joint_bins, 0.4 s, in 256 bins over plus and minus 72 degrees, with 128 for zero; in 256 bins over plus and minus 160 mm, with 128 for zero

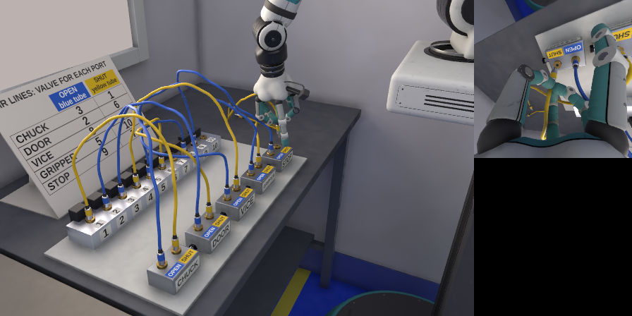R joints -17 32 124 -23 31 20, 456 66 986, -3 -22 -98, 95 29 -9, 0, tips 0 -9 134, 89 -29 145, 5 3 130, -6 8 132, -89 -29 145. Torso joints 840. Base. Camera 51 1040 1442, 42 -77 -47, -88 -47 -1

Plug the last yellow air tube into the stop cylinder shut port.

127 131 127 127 127 131 0 128 128 128 128 128 128 128 128 128 128 128 128 128 128 128 128 128 128 128
